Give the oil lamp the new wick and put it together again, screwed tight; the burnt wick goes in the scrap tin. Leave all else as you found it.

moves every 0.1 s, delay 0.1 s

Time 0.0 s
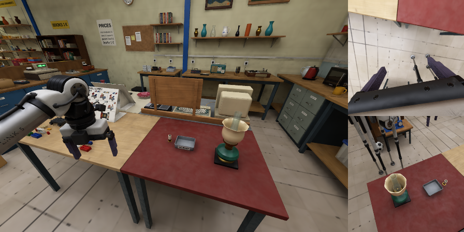C529 R437583328500600500599500511110e415556246

hold
B504501495
B513503483
B526505468
B538507453
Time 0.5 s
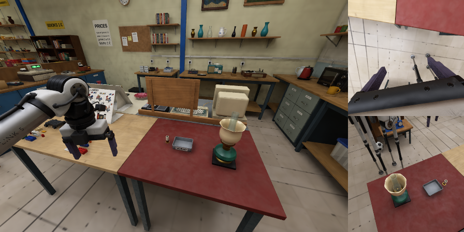C529 R437582328500600500599500512110e415556247

B547509442
B552509436
B554509434
B551509437
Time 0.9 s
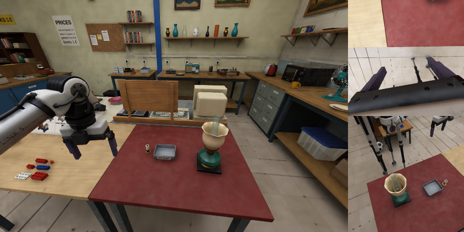C529 R437583328500600500599500512110e416556246

B545508444
B535506456
B524504470
B511502486
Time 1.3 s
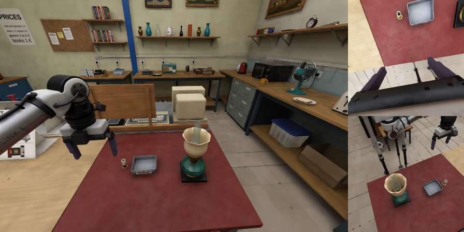C529 R437583328500600500599500511110e415556246

hold
hold
hold
hold
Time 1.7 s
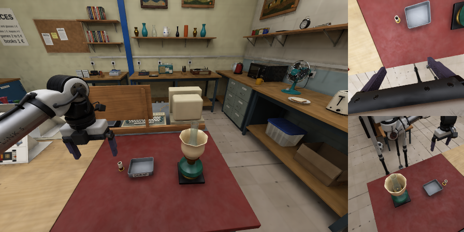C529 R437582328500600500599500512110e415556246

hold
hold
hold
R500497500e500496500
R500489500e500489500
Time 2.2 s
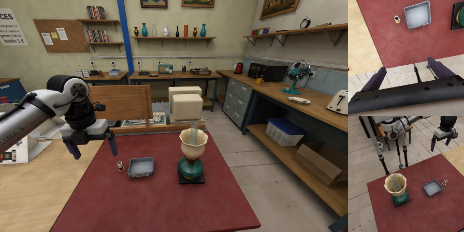C529 R437583328500600500599500512110e415556246

R500481500e500482500
R500475500e501478501
R500476500e501479501
R500481500e500481500
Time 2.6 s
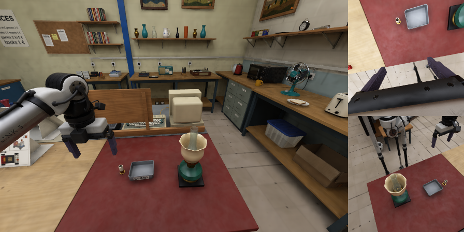C529 R437581328500600500599500512110e416556246

R500481500e500480500
R500480500e500480500
R500483500e499482499
R500491500e499488499
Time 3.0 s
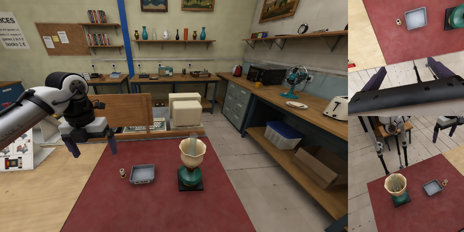C529 R437581328500600500599500511110e416556246

hold
hold
hold
hold
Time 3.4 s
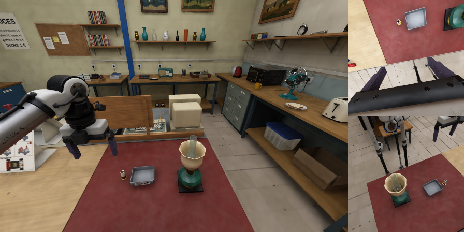C529 R437582328500600500599500512110e416556246

R509500503e503489500
R518500507500500500494e507480502
R528499511
R536499515500500500490e507486521
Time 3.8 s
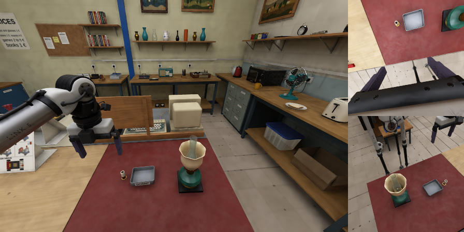C529 R442583330500600500599500512110e417552247

R541499517
R542500516500500500497
R541500515e509489527
R541499514500500500496
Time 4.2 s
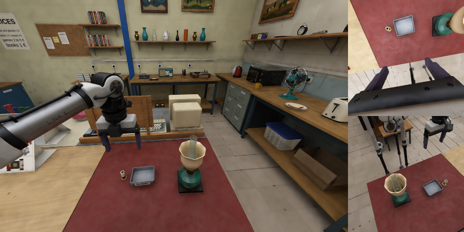C529 R462583338500600500599500512097e421545260

R540499514
R540499514500500499496e508503534
R539499515
R539499515500500500496
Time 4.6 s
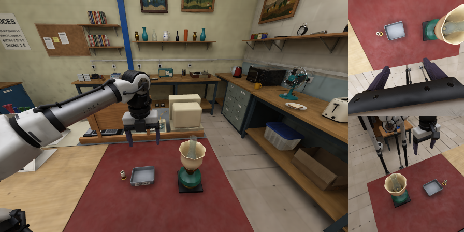C529 R479582344500600499599500512089e426544274

R541499514e516501536
R543498514501500500496e517508539
R542499516
R540499516500500499496
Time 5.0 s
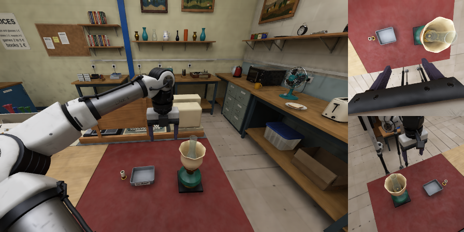C529 R495581349499600500599501512081e431544287

R539499515
R538499515500500500496
R539499516
R540498517
